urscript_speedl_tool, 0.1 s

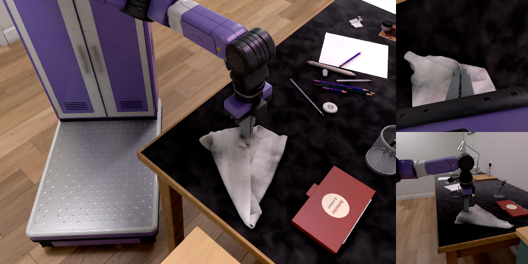R 134 652 553, 11 99 8, 76 -13 64, 2. Camera 1436, 1 77 64, 100 -1 0

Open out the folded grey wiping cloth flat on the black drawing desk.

speedl(in_tool([0.042, 0.046, -0.067, 0.29, 0.07, -0.56]), a=5)
rq_move(253)
